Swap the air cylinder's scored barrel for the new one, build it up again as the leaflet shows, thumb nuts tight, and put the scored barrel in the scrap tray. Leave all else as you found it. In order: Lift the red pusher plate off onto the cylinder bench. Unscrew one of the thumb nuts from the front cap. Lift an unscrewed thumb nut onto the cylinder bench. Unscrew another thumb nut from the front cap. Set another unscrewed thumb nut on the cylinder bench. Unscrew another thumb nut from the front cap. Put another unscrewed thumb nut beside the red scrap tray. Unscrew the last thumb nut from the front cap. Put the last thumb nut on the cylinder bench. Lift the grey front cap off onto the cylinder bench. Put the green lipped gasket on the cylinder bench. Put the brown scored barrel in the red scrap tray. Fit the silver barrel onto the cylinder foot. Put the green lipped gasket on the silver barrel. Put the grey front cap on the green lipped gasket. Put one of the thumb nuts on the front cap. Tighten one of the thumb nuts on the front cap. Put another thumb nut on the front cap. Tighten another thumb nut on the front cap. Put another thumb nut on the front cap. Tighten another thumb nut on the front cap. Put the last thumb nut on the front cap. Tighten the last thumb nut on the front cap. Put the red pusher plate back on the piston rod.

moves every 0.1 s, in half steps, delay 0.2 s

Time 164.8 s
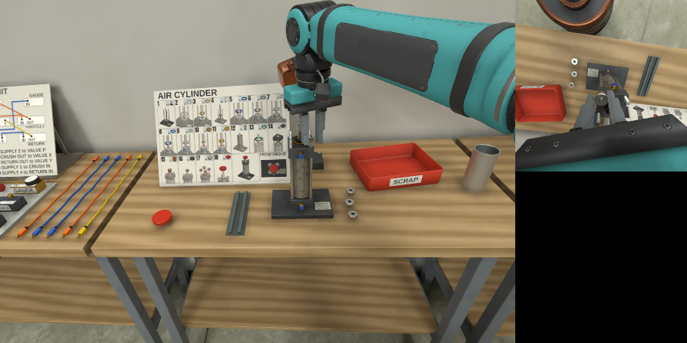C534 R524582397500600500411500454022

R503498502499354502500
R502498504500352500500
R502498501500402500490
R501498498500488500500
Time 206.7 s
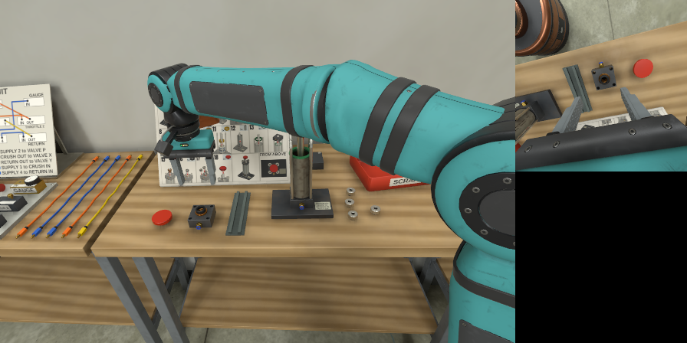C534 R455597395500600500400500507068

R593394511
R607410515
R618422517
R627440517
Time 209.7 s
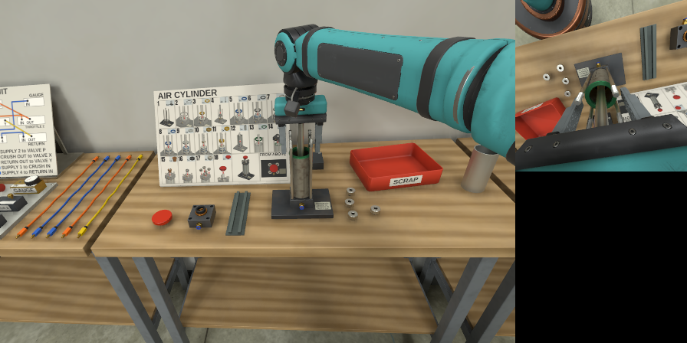C534 R518593404500600500400500507068

hold
R501498498500500500493
hold
R501498498500500500493
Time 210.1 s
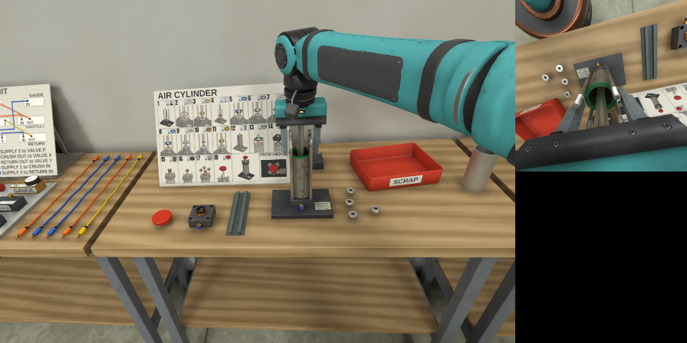C534 R518593404500600500400500507057

hold
hold
hold
R501484498
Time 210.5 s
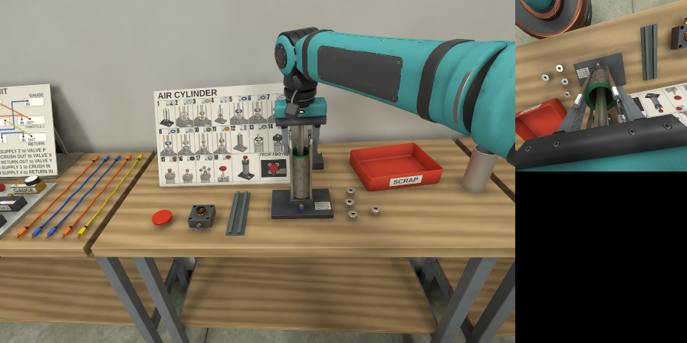C534 R518593404500600500400500507056

R501472498
R501454498
R501444498
R501436498
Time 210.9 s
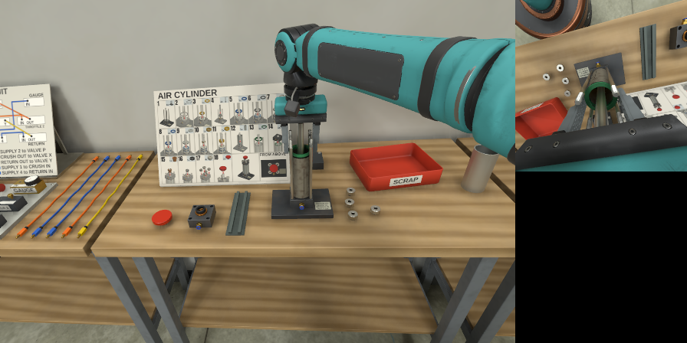C534 R518590404500600500400500507056

R501434498
R501436498
R501442498
R501458498
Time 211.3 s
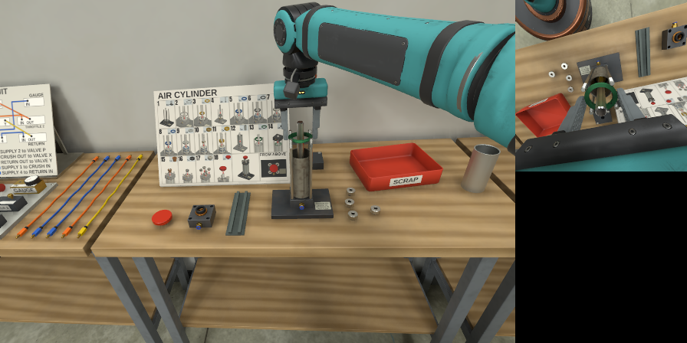C534 R518580404500600500400500507056

hold
hold
hold
hold
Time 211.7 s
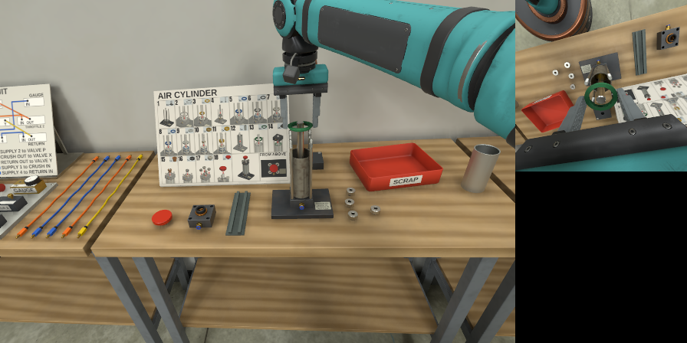C534 R518575404500600500400500507056

R501476498500500500508
R502456497
R507448497
R517456494
R543476491
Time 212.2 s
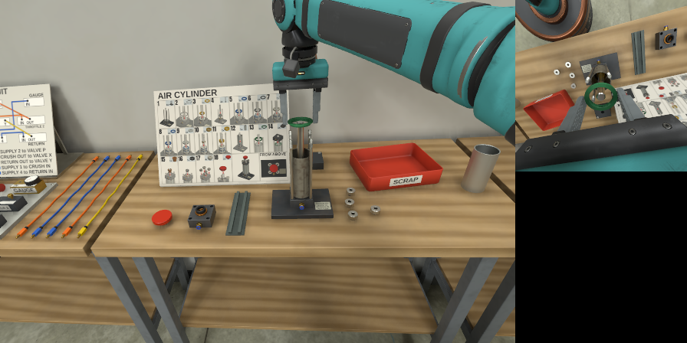C534 R518570404500600500400500507057

R570492484
R602510477
R623524473
R633540472
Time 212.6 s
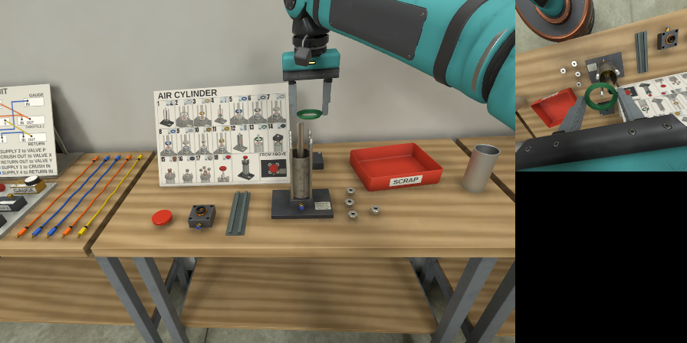C534 R527568402499600500400499507057

R636550471
R633560472
R628568472
R623578473
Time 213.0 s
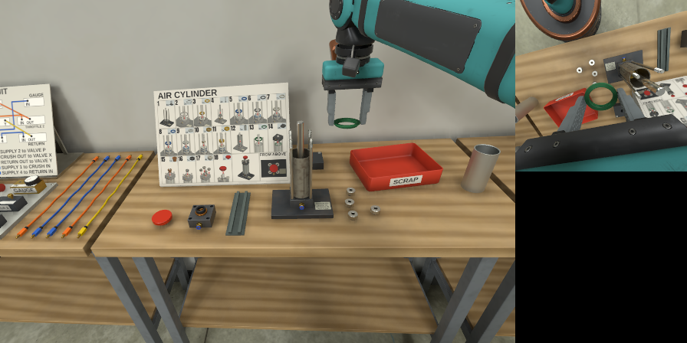C534 R548575398499600500400499507057

R618586474
R608598475
R599606478
R586616481
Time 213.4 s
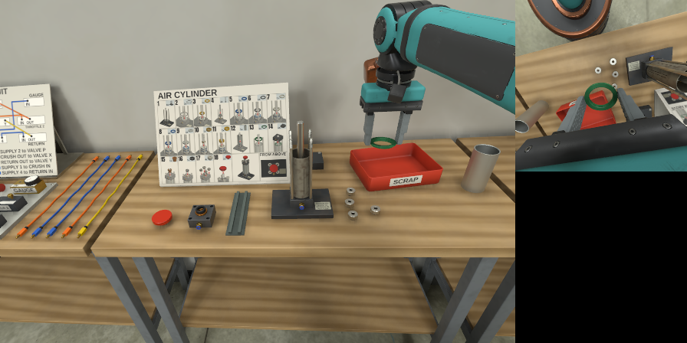C534 R567589394499600500400499507057

R575624484
R559632486
R544634489
R528624491
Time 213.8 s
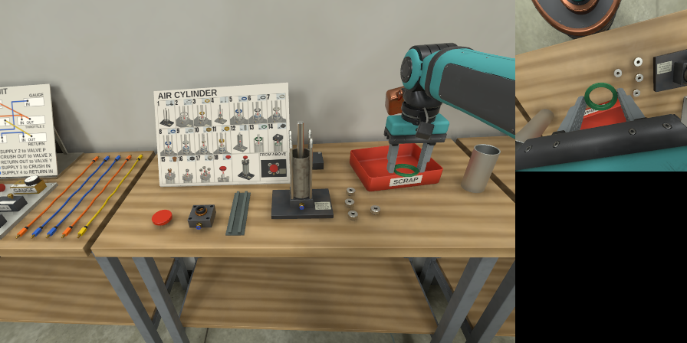C534 R580608391499600500400499507057

R517606494
R508584495
R502564497
R499546497
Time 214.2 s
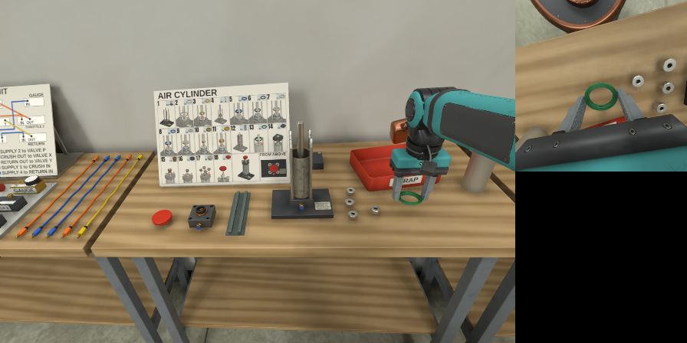C534 R584627390500600500400500507057

R499532497500500500511
R501518498
hold
hold
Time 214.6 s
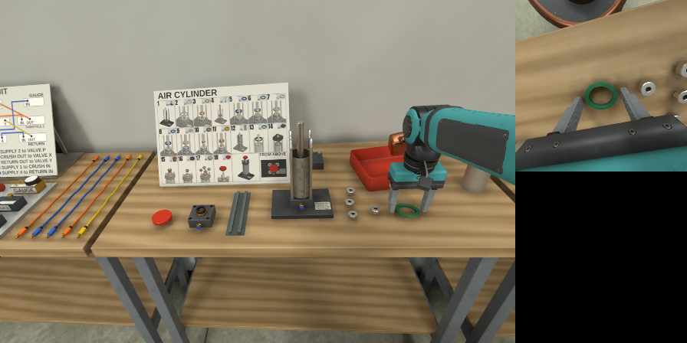C534 R584634390500600500400500507068

hold
hold
R498476499
R498456499
R498440496503500499500
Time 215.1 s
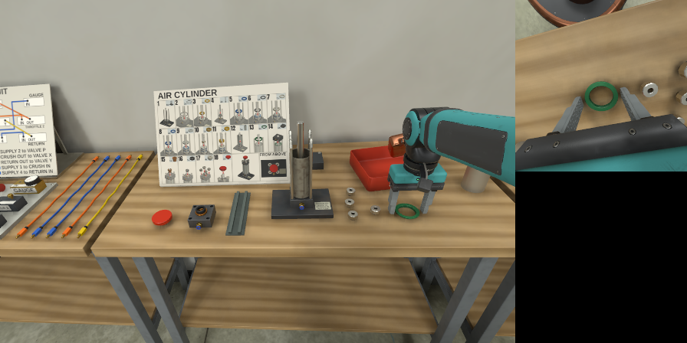C534 R584634390500600500400500507068

R494438494504500500503
R478442489510500499500
R457446482517500499500
R430444473524500498500
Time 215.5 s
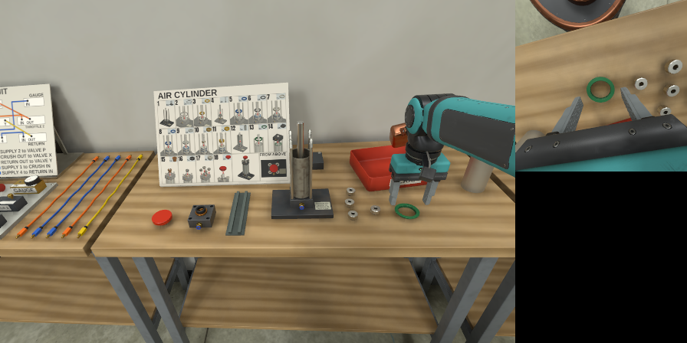C534 R583624390500600502400500507071

R408438466532500498500
R394434467536500498500
R386432472539500497500
R381432481539500500500
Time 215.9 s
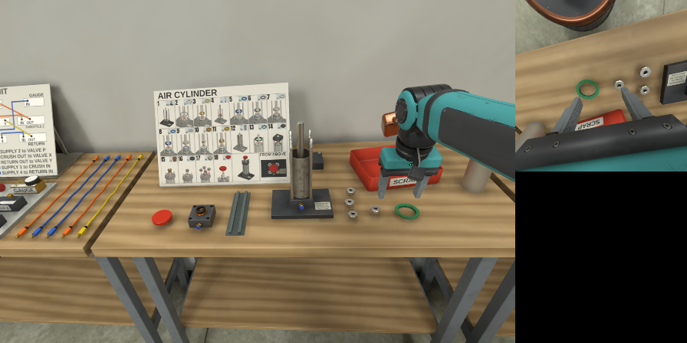C534 R570615385502599517400501507071

R379432489539500500500
R375430498539500500500
R375430507539500500500
R374430516539498500500
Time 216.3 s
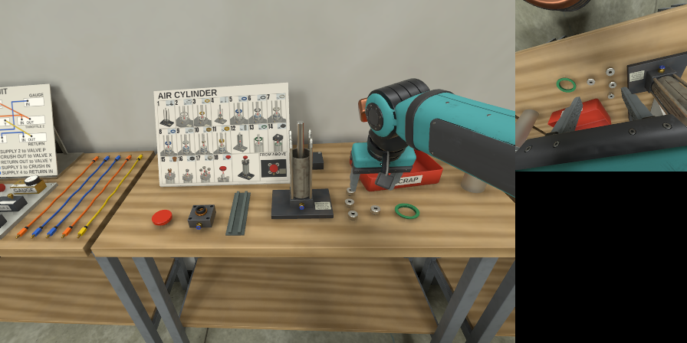C534 R551604383504592538400501508071

R375432526540498498500
R379434535538498499500
R386440539538500499500
R403448538531500500500
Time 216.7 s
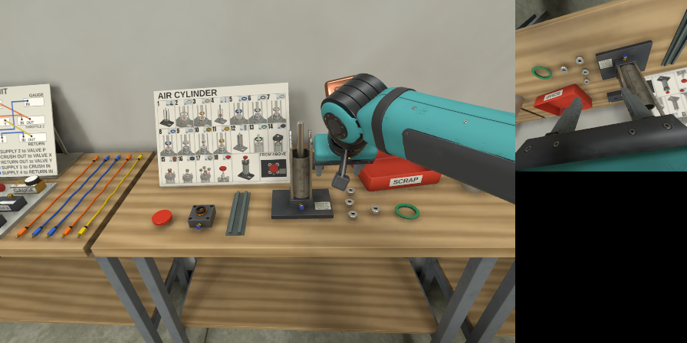C534 R531594387505582557400501508071

R426460531523500500500
R456474520516498500500
R478486510509498501500
hold
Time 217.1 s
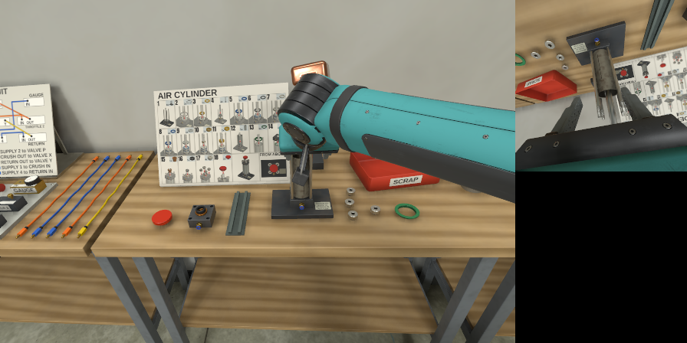C534 R518587393506573568400500508071

hold
hold
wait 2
R502514513
R503530527
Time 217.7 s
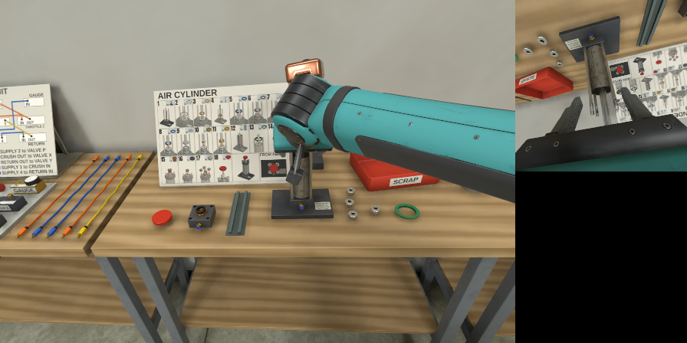C534 R517586393505572569400500507071

R502546543
R504550549
R504550549
R505546543
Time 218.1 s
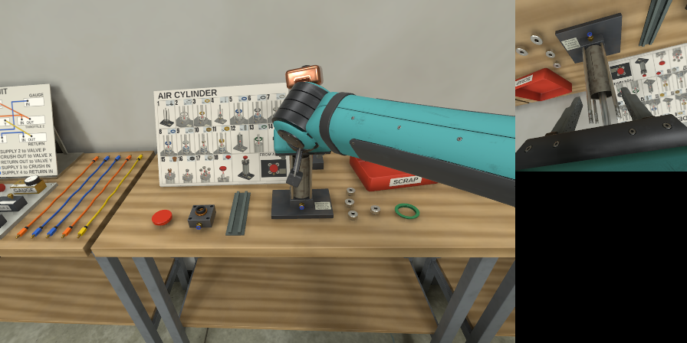C534 R518592399505572569400500507071

R504530528
hold
hold
R501498498500500500460
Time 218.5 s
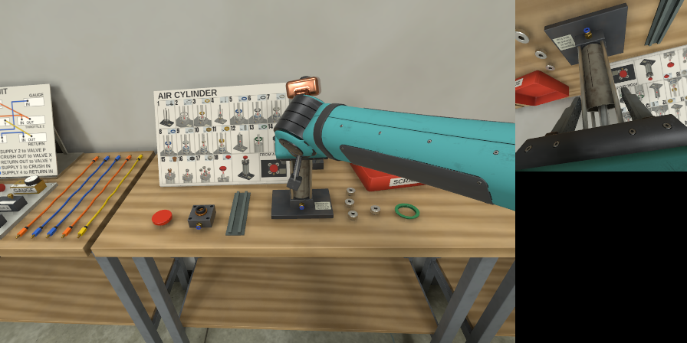C534 R518598405505572569400500507071

R501498498500500500460
R501498498500500500460
R501498498500500500490
R501498498500500500490
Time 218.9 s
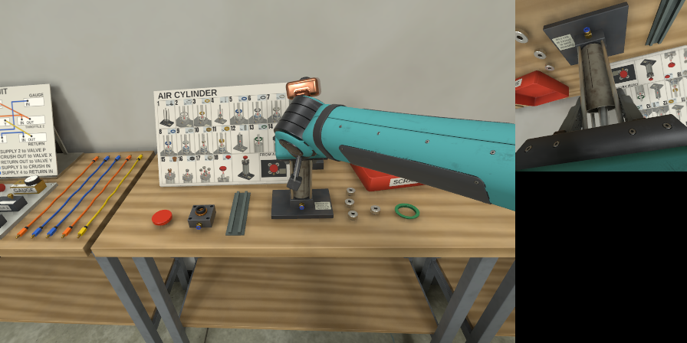C534 R518599405505572569400500507054

R501498498500500500490
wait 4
R501492498
R501486498
R501480498
R501480498
R501484498
hold
